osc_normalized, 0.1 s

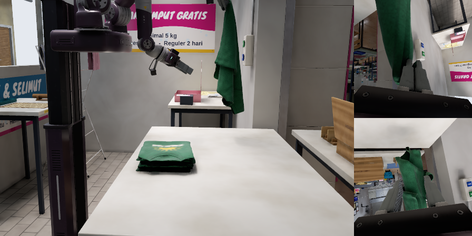R 413 40 339, 80 32 -51, -38 93 0, 45. L 579 116 626, 35 74 -57, -80 56 23, 7. Base. Camera 472 -1478 400, -7 98 -18, 100 7 1

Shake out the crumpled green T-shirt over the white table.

[0.000, 0.000, 0.000, 0.000, 0.000, 0.000, 0.03, 0.000, 0.000, 0.000, 0.000, 0.000, 0.000, 0.92, 0.000, 0.000, 0.000]
